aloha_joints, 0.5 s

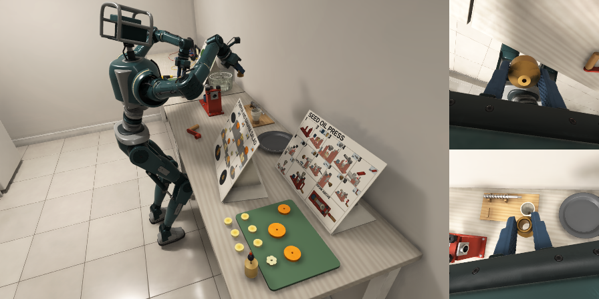R joints 141 72 -112 115 -91 75 39, 483 -324 351, 67 5 -74, 8 -100 0, 22. L joints 121 38 -106 116 131 -86 78, 315 115 221, -30 -4 -95, 11 -99 1, 44. Torso joints 396. Base. Camera -248 -1486 785, 39 74 -55, 87 -50 -5
[2.107, 0.660, -1.851, 2.022, 2.279, -1.506, 1.360, 0.40, 2.465, 1.253, -1.957, 2.002, -1.584, 1.303, 0.681, 0.20, 0.396, 0.000, 0.000, 0.000]

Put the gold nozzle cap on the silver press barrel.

[2.055, 0.684, -1.869, 1.928, 2.348, -1.533, 1.362, 0.34, 2.465, 1.253, -1.957, 2.003, -1.584, 1.304, 0.681, 0.13, 0.396, 0.000, 0.000, 0.000]
